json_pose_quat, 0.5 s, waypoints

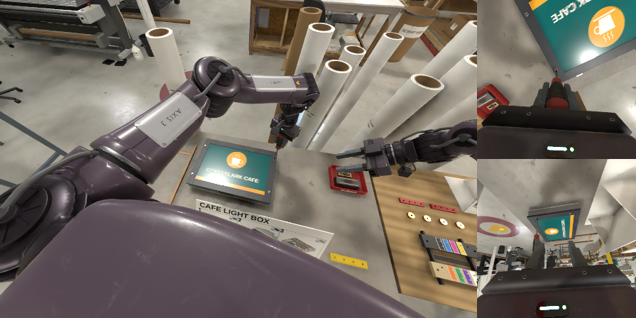R 517 -187 1176, -6 71 -71, -100 -8 1, 47. L 603 28 1080, -1 0 -100, 40 91 -1, 29. Base. Head 23 57. Camera 120 24 1643, 50 21 -84, 39 -92 0
{"right": {"position": [0.517, -0.187, 1.176], "rotation": [0.258, -0.678, 0.628, 0.284], "gripper": 0.047}, "left": {"position": [0.603, 0.028, 1.080], "rotation": [0.002, -0.207, -0.978, 0.003], "gripper": 0.029}, "base": [0.000, 0.000, 0.000], "head": [0.399, 0.999]}

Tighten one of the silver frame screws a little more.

{"right": {"rotation": [0.259, -0.678, 0.627, 0.283]}, "left": {"position": [0.605, 0.027, 1.075], "rotation": [0.002, -0.478, -0.878, -0.001], "gripper": 0.000}, "base": [0.000, 0.000, -0.001]}
